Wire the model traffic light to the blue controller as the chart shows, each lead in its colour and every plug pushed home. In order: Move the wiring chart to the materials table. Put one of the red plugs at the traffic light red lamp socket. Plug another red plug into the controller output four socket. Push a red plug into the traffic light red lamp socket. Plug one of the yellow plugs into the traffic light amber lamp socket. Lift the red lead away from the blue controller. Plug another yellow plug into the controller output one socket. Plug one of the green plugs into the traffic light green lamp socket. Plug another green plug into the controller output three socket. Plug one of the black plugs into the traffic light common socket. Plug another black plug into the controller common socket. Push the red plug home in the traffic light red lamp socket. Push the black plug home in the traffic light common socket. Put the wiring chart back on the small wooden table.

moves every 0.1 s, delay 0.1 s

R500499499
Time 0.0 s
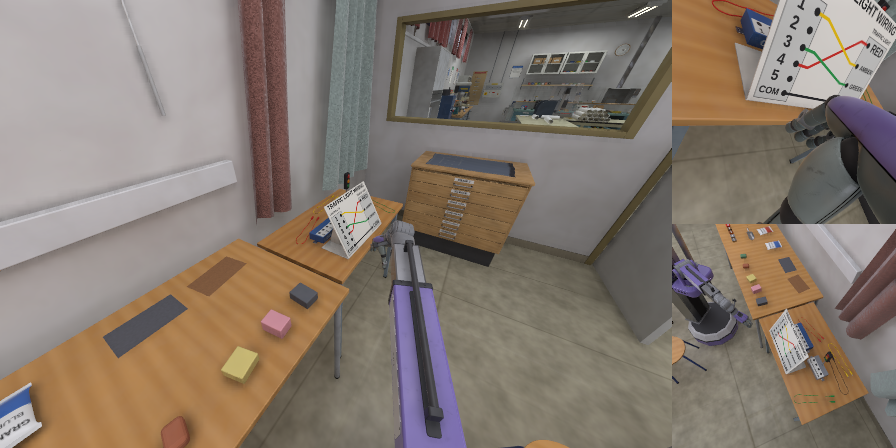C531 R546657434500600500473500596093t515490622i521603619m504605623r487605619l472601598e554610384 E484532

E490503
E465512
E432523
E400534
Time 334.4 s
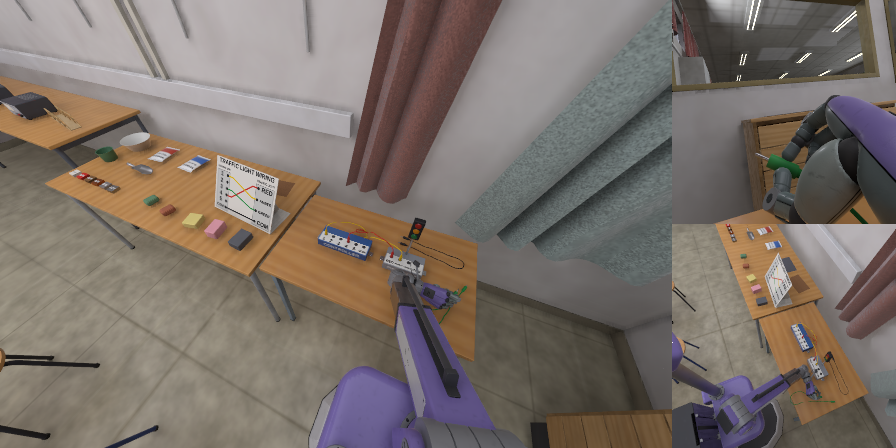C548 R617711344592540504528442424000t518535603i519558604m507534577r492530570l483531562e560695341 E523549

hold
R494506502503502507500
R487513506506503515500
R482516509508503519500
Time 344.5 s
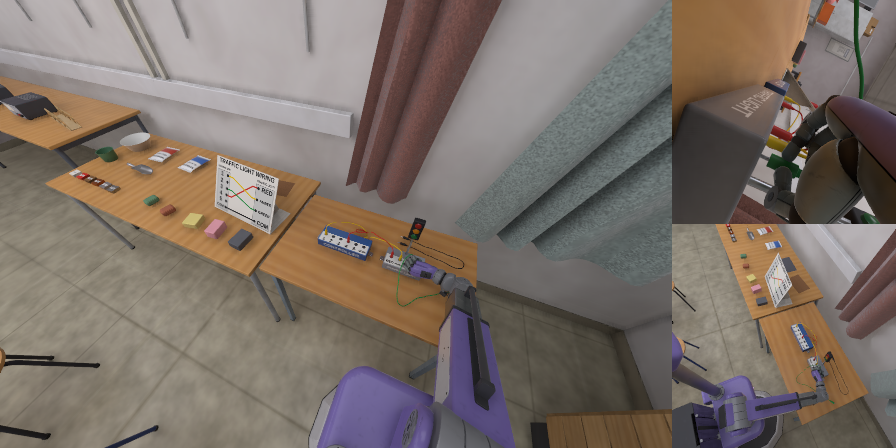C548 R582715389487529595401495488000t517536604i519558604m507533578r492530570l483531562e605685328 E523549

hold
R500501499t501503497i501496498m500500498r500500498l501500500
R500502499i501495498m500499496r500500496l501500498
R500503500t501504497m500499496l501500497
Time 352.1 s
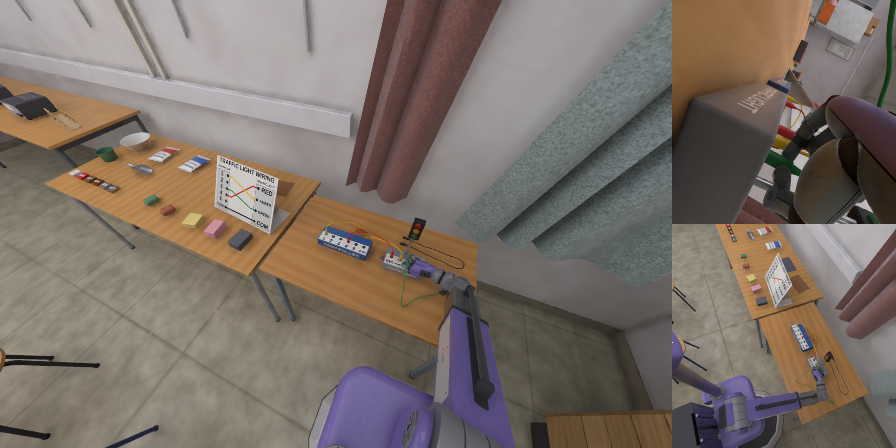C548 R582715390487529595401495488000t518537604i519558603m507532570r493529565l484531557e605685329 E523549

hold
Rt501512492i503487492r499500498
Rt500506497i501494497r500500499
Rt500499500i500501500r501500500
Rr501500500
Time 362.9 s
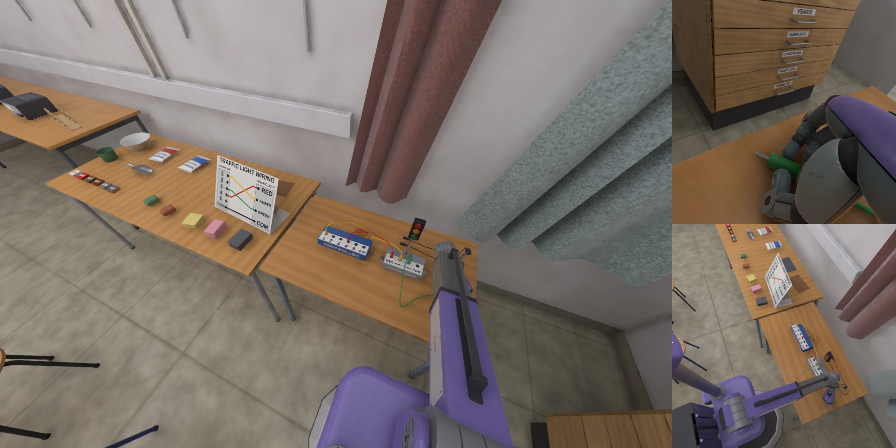C548 R639733359540592504518497402000t518534604i519559604m506536587r491531578l481532570e602679362 E523549

R500500500t500500499i500499499m500500499r500500499l501500500
Rt500501499i500498499m500499496r500499496l501500497
Rt500502499i501497499m500498496l502499496
R500500499m500498496r500499496
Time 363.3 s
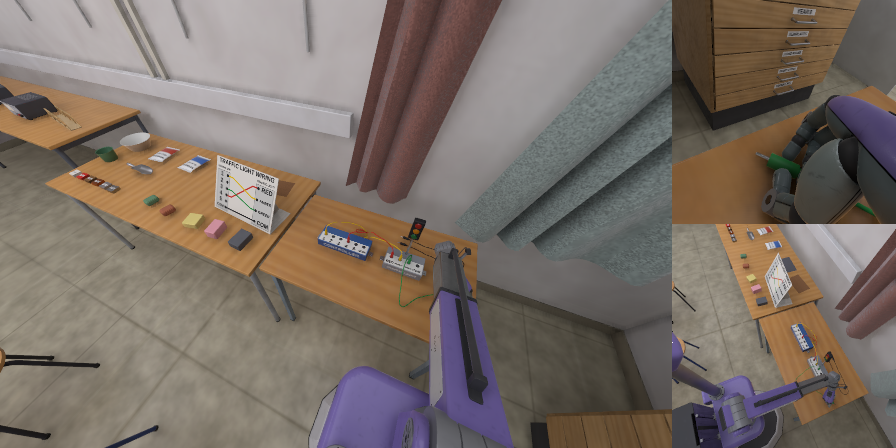C548 R639733359540592504518497402000t518534603i519558604m506535585r491531576l482532568e602679362 E523549

Rm500498496r500499496l501499497
Rr500499496
Rm500500497r500499496
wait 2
R501498499
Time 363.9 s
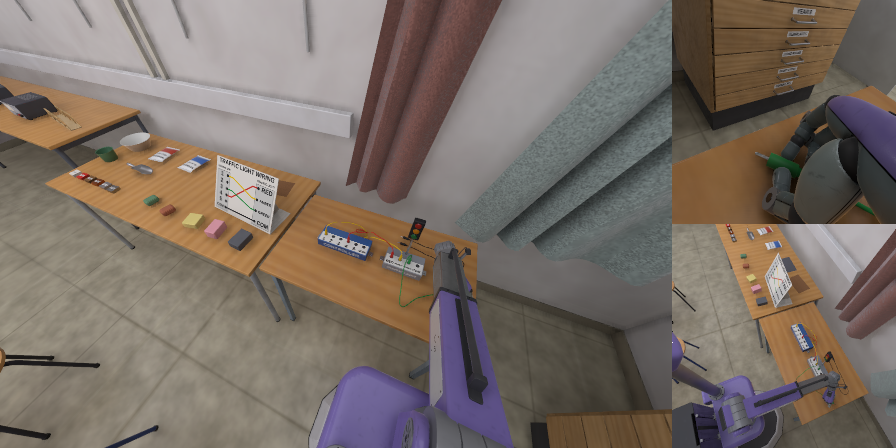C548 R639733359540592504518497402000t518535603i519558604m506534579r491529572l483531564e602679362 E523549

R501495499i500497498m500500499r500500498l501500500
R501491499r500500497
R500488499500499500500
R497486497499495501500r500500498
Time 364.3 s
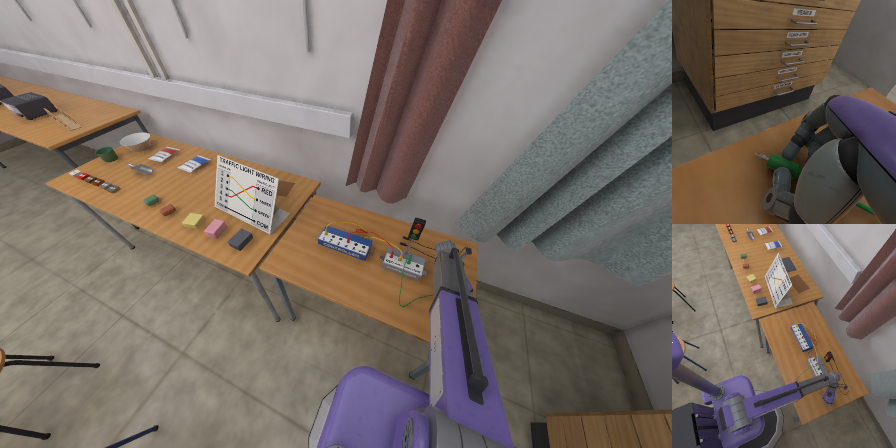C548 R639732359540592504518497402000t518535604i519558604m506534578r492529571l483531563e602678362 E523549

R493483494497491501500
R488476491494485501500
R484470490491480501500
R481468490490478501500
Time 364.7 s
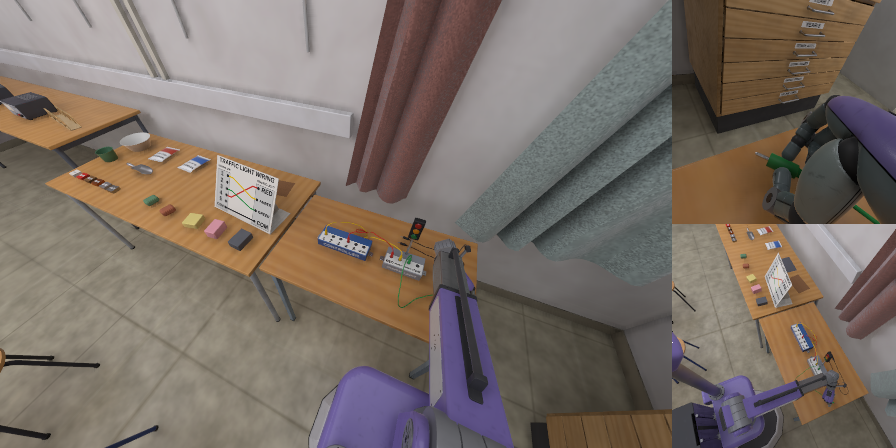C548 R637725357538592505529493405000t518535604i519558604m506534578r492529571l483531563e598673358 E523549

R479468490489478501500
R478468492489478500500
R476468494489478499500
R474470496489478498500
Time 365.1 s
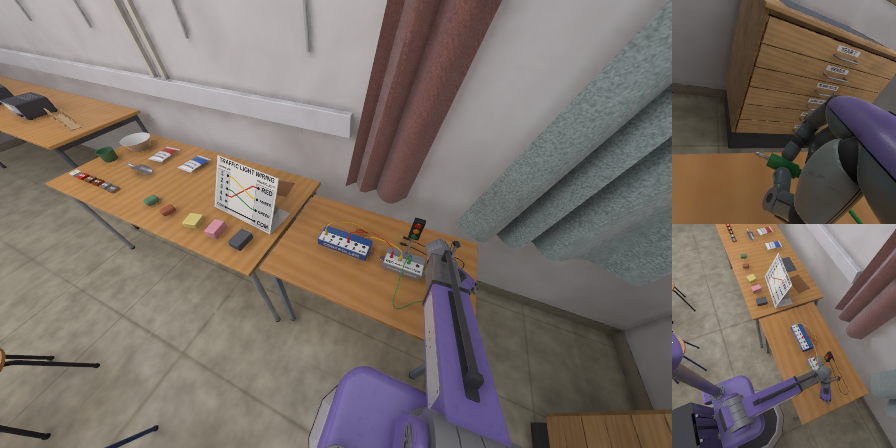C548 R629713354536593503556481419000t518535604i519558604m506534578r492529571l483531563e585663350 E523549

R472471497488478498500
R471472499488479497500
R471472501488479496500
R469474502488479495500
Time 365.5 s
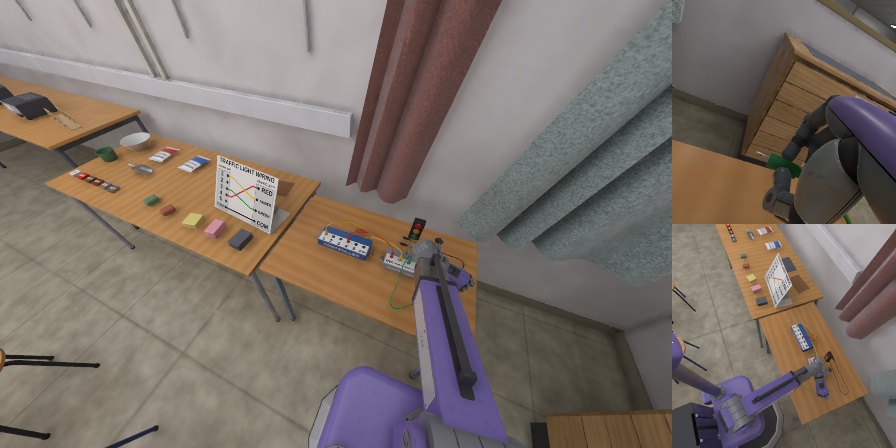C548 R618701352538593499576468443000t518535604i519558604m506534578r492529571l483531563e572656342 E523549

R468477503488480494500
R466479505488480493500m500500499r500500497l501501500
R465480507488480492500
R464481508487480491500
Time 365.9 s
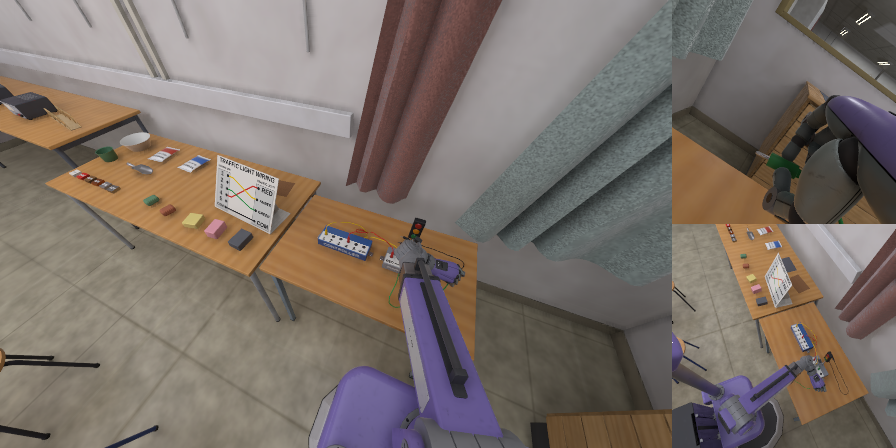C548 R606692354546589495585455471000t518535604i519558604m506534578r492529571l483531563e557652337 E523549

R464483508487480491500
R463485509488481491500
R461487510488481490500
R460490512489481489500
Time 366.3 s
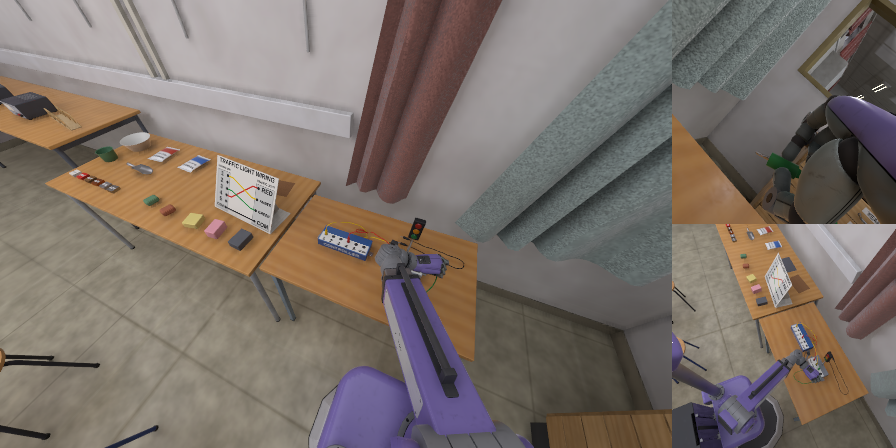C548 R592685357558581494582442503000t518535604i519558604m506534577r492529570l483531562e542651332 E523549

R459492513489481488500
R458494514489481488500
R457496515489481488500
R456499516489481487500
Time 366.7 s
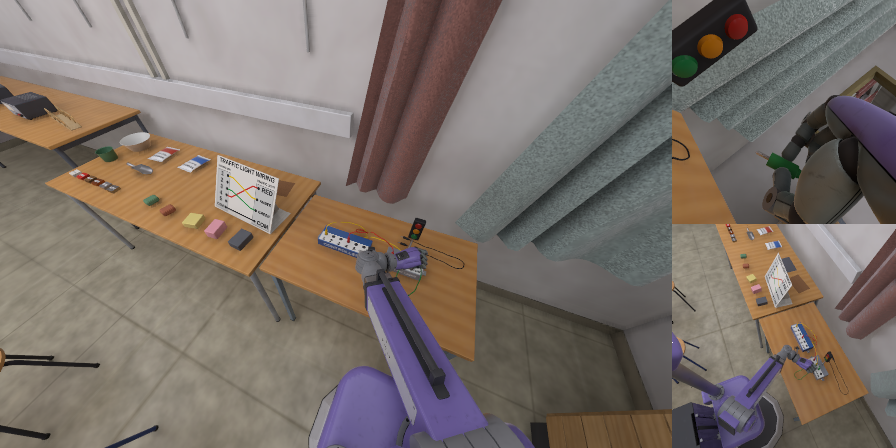C548 R576681362571571499567433532000t518535604i519558604m506534577r492529570l483531562e529654328 E523549

R454502518489482487500
R451506520489482486500
R450508522490483486500
R449511525490483486500
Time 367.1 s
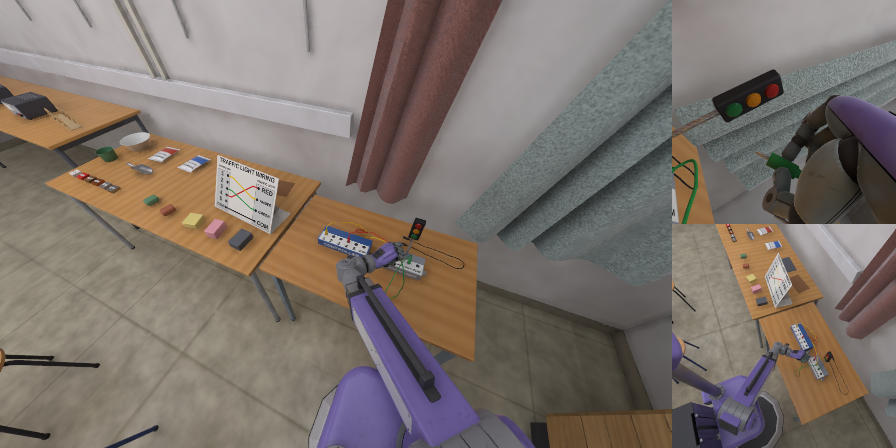C548 R559681370582557507544430556000t518535604i519558604m506534577r492529570l483531562e515660326 E523549

R449513527490484487500
R450515530489484487500
R450517531489485488500
R451518532489485488500
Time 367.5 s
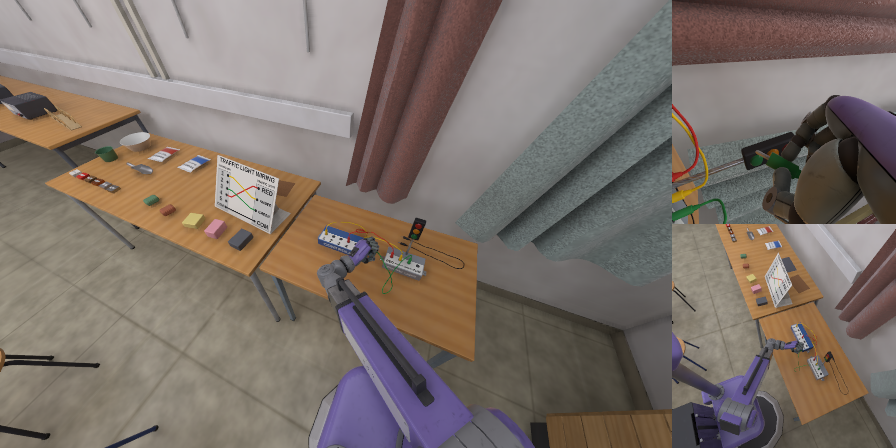C548 R539685380589542519517433572000t518535604i519558604m506534577r492529570l483531562e502669328 E523549

R453519532489485489500
R456521534487485490500
R459522536485484491500
R463522537483483492500
